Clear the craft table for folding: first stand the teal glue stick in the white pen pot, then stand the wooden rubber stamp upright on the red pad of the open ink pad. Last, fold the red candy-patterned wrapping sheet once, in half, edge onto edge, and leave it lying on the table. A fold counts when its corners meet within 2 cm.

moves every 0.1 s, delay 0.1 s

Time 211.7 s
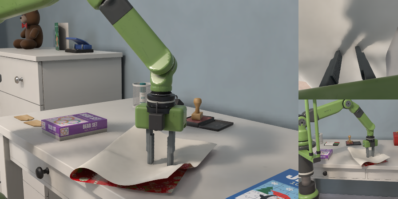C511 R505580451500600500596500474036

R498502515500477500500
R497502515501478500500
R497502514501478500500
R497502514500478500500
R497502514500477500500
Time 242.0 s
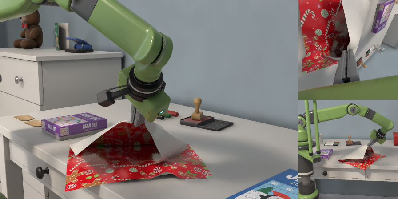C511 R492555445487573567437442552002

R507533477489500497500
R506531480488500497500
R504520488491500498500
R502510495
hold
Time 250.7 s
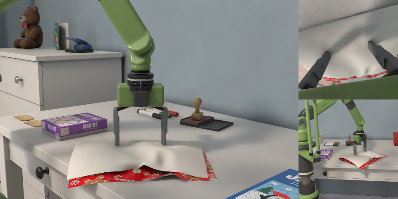C511 R493571465500600500600500505104

R500519494
R500513496
hold
hold
hold
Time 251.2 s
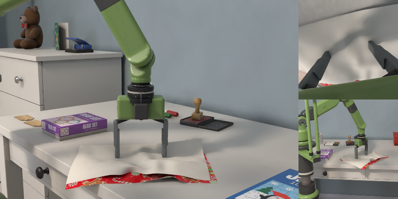C511 R494577463500600500600500505104

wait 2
R501502499500496500500
R502502498500492500500
R503502497500487500500
R503502496500485500500
R504502495500483500500
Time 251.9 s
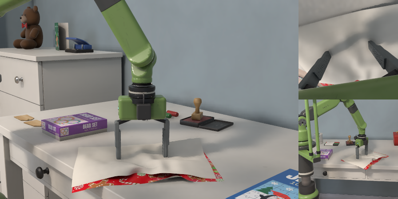C511 R495577462500600500599500516104

R505502495500483500500
R505502495500482500500
R504502495500482500500
R504502495500483500500
R504502495500484500500
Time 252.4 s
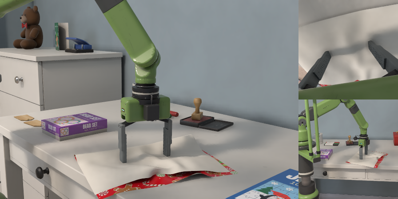C511 R497577459500600500591500542104

R504502496500485500500
R503502497500488500500
R501502498500492500500
hold
hold
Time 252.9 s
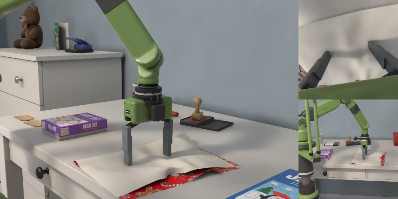C511 R498577458500600500582500558104

hold
R500490500
R500477500
R501466500
R501464500
R504462495
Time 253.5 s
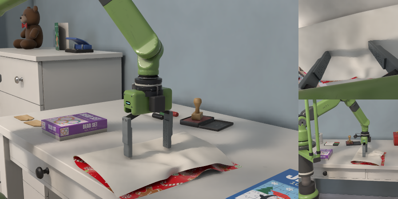C511 R498571458500600500581500558104

R509460488
R516460478
R521461472
R524462467
R525463467
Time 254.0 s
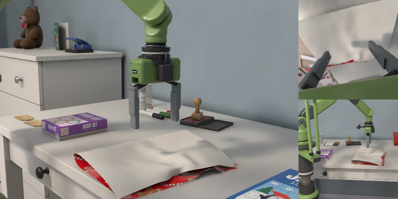C511 R503552451500600500581500558104

R525462465
R523464468
R516476478
R507490491
hold
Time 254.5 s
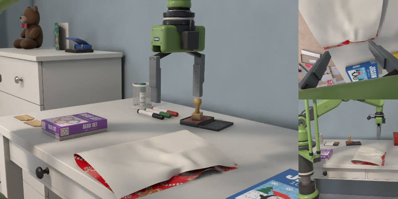C511 R514535436500600500581500558104

hold
R489512512
R477524523500501500500
R468533531
R467533531
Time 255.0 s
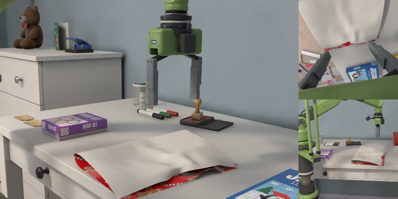C511 R511539440500600500581500558104

R467533532500501500500
R468532532
R471533530500502500500
R474534527
R480534521
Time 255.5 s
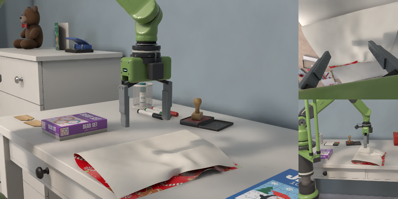C511 R496555454500600500582500557104

R486532515
R493530508
R498526503
R503519498500499500500
R506512495500498500500
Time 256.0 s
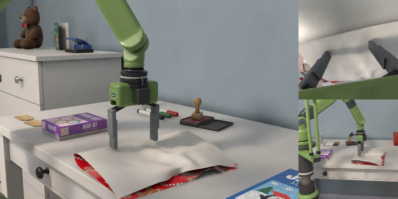C511 R490569461500600500583500556104

R508505492500497500500
R509500491500497500500
R508494492500497500500
R507488493500497500500
R507480494
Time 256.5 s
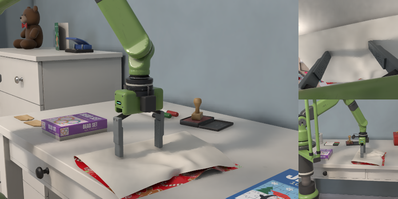C511 R493572458500600500580500559104

R507472494
R509464492
R512460488500501500500
R517460482
R523462476500501500500
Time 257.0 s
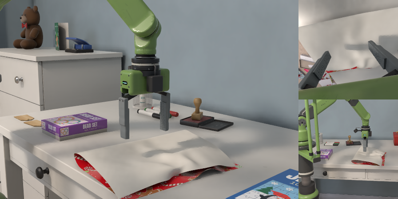C511 R497558454500600500580500561104

R528464471500501500500
R531465469
R531466470500501500500
R529468472500501500500
R521477480
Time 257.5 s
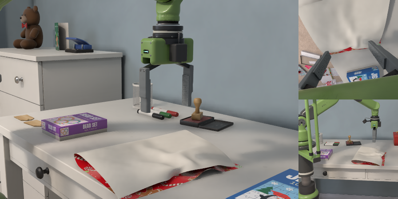C511 R510541441500600500581500559104

hold
hold
R500500500
hold
R496504497500504500500
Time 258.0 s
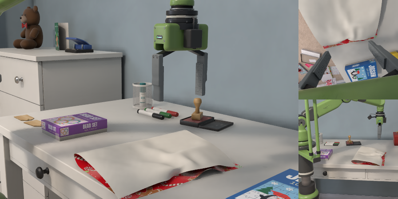C511 R515535436500600500581500559104

R487513489500511501500
R478521482500517501500
R473526478500520501500
R472527477499521501496
R472527477499521502500
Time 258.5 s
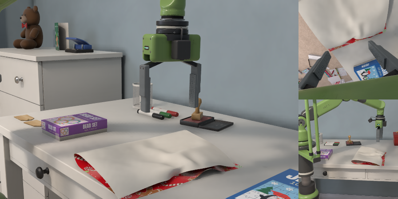C511 R508542431499600500590501543104

R473526478499520502495
R473526478500520501500
R473527479500520501500
R473528479500521501500
R475531480499519502500
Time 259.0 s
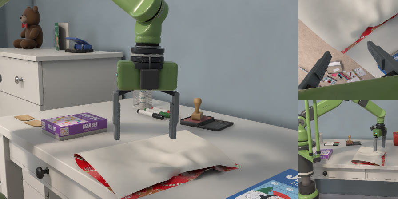C511 R495554420497600500599503511099

R480535482499515501500
R486538487499509501503
R493537492500504500503
R498533496500501500503
R500525498500500500503
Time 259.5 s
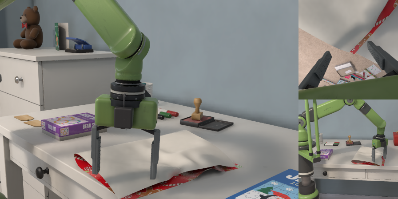C511 R487571413495600501599505490100

R500515499500500500496
R500506500
R499504500
hold
hold
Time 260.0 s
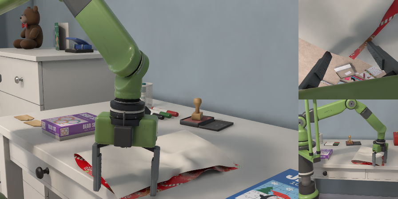C511 R487577412496600501599504489098

hold
hold
R500503500500500502488
R501504500500500502482
R502504500
R502503500
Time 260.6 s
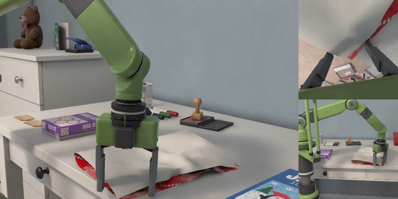C511 R488578412496600501599504489082

R503502500
R503502500
hold
hold
hold
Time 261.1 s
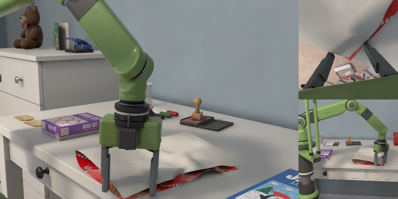C511 R489578412496600501599504489079

R498502501500500501512
R497501501
R495500501
R495499501500500501506
R495488501
R497475501500500501504
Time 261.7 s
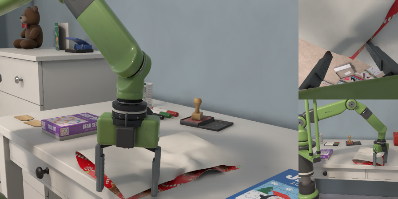C511 R488577412496600501599504489094

R501463501500499500500
R505461505500497500500
R514460513500493500500
R523460521500488499503
R531461527500485499500
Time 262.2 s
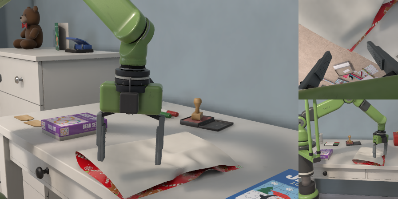C511 R490561415496600500600504495100

R533463529500484498500
R534464530500484498500
R534464531501484498504
R534463531501484499500
R533465529501485499500
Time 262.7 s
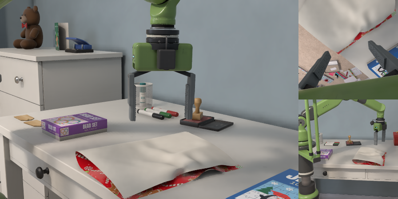C511 R506543429499600500598501521104

R522476519500489499500
R509490508
hold
hold
hold
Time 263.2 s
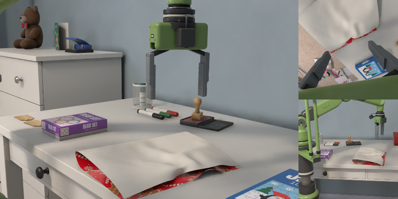C511 R513535435500600500595500533104

hold
hold
hold
hold
hold
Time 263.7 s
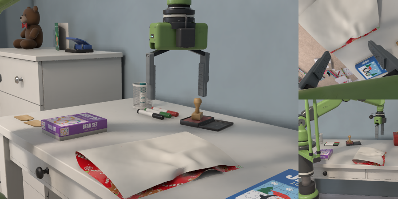C511 R513535435500600500595500532104

hold
hold
hold
hold
hold
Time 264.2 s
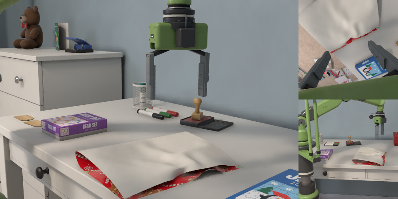C511 R513535435500600500595500532104

done
